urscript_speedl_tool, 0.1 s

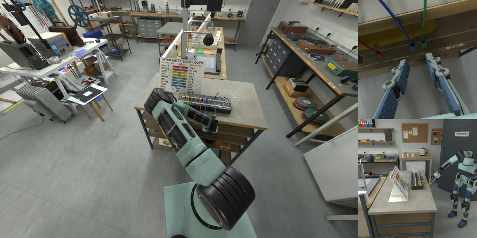R 238 780 552, 18 85 49, 97 -9 -20, 36. Base. Camera 1594, 0 76 65, 100 0 0

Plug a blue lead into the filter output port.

speedl(in_tool([-0.011, -0.018, 0.142, 0.00, 0.00, 0.00]), a=5)
rq_move(188)
set_base([0.000, 0.000, 0.00])
